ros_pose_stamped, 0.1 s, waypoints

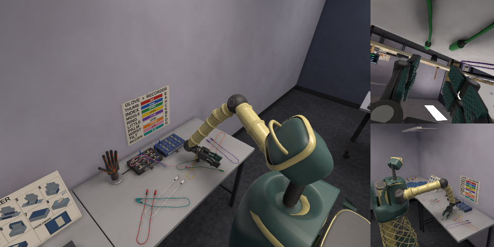R 589 -379 63, -83 -43 -37, 46 -89 -1, 50. Base. Camera -9 565 1152, 58 -58 -58, -70 -72 3
pose: {position: {x: 0.5892, y: -0.3788, z: 0.0625}, orientation: {x: 0.803, y: 0.198, z: -0.547, w: 0.130}}
gripper: {position: 0.0500}
base: {forward: 0.0000, left: 0.0000, turn_left: 0.000}

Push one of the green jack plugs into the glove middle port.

pose: {position: {x: 0.5891, y: -0.3788, z: 0.0626}, orientation: {x: 0.803, y: 0.198, z: -0.547, w: 0.130}}
